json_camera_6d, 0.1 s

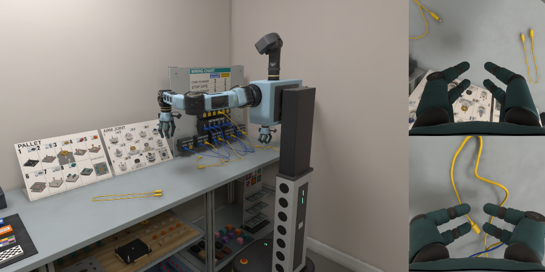R 464 63 2064, 4 97 23, -63 21 -75, 18, tips 19 -17 109, 19 17 109, -19 17 109, -19 -17 109. L -209 -6 1529, 1 97 26, -37 24 -90, 24, tips 18 20 131, 19 -20 131, -19 -20 131, -19 20 131. Base. Camera 626, -2 -97 -25
{"right": {"position": [0.464, 0.063, 2.064], "rotation": [0.777, 0.112, -0.619, -0.628, 0.208, -0.750], "gripper": 0.018, "thumb": [0.019, -0.017, 0.109], "index": [0.019, 0.017, 0.109], "middle": [-0.019, 0.017, 0.109], "ring": [-0.019, -0.017, 0.109]}, "left": {"position": [-0.209, -0.006, 1.529], "rotation": [0.928, 0.085, -0.364, -0.373, 0.241, -0.896], "gripper": 0.024, "thumb": [0.018, 0.020, 0.131], "index": [0.019, -0.020, 0.131], "middle": [-0.019, -0.020, 0.131], "ring": [-0.019, 0.020, 0.131]}, "base": [0.000, 0.000, 0.000]}

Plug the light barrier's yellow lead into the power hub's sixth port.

{"right": {"position": [0.465, 0.061, 2.064], "rotation": [0.788, 0.106, -0.607, -0.614, 0.210, -0.761], "gripper": 0.017, "thumb": [0.019, -0.016, 0.109], "index": [0.019, 0.017, 0.109], "middle": [-0.019, 0.017, 0.109], "ring": [-0.019, -0.018, 0.109]}, "left": {"position": [-0.209, -0.006, 1.529], "rotation": [0.928, 0.084, -0.364, -0.373, 0.242, -0.896], "gripper": 0.025, "thumb": [0.019, 0.020, 0.131], "index": [0.019, -0.021, 0.131], "middle": [-0.019, -0.021, 0.130], "ring": [-0.019, 0.021, 0.131]}, "base": [0.000, 0.000, 0.000]}
